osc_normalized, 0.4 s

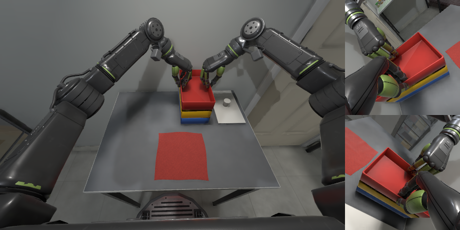R 553 -172 138, 0 0 -100, 0 100 0, 0, tips 15 40 124, 20 51 126, 5 52 126, -12 52 122, -27 49 109. L 556 -52 140, 0 0 -100, 1 100 0, 0, tips 16 -40 124, 22 -52 126, 4 -53 125, -12 -53 122, -27 -50 109. Base. Camera 101 -3 490, 63 -2 -77, -3 -100 0

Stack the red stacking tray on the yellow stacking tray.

[-0.003, -0.002, -0.030, 0.000, 0.000, 0.000, 1.00, 0.000, 0.000, 0.000, 0.000, 0.000, 0.000, 0.000, 0.000, 0.000, 0.000, 0.000, 0.000, 0.000, 0.000, 0.000, 0.002, 0.000, -0.035, 0.000, 0.000, 0.000, 1.00, 0.000, 0.000, 0.000, 0.000, 0.000, 0.000, 0.000, 0.000, 0.000, 0.000, 0.000, 0.000, 0.000, 0.000, 0.000, 0.000, 0.000, 0.000]
